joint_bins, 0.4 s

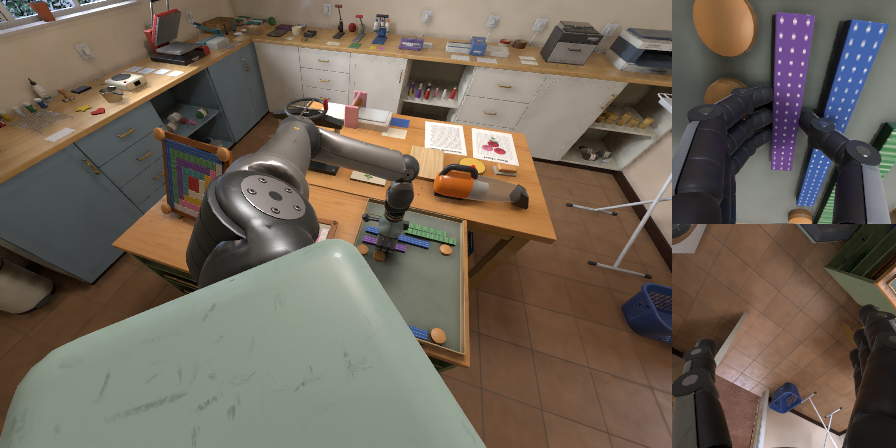R joints -3 135 20 123 -72 44 50, 390 -358 442, 0 0 -100, 0 100 0, 126, tips 0 -75 145, 23 74 147, 0 74 147, -23 74 147. L joints 55 65 -77 94 -72 -14 -19, 449 406 23, -2 -2 -100, 70 72 -3, 23, tips 0 22 145, 23 -18 147, 0 -18 147, -23 -17 148. Torso joints 866. Base. Head 64 52. Camera 84 67 727, 27 55 -79, 90 -44 0

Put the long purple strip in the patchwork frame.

129 128 128 129 128 128 128 255 128 128 128 128 128 128 128 128 128 128 128 128 139 138 136 147 108 134 140 12 128 120 125 128 131 127 128 131 128 128 132 127 128 128 128 128 128 128
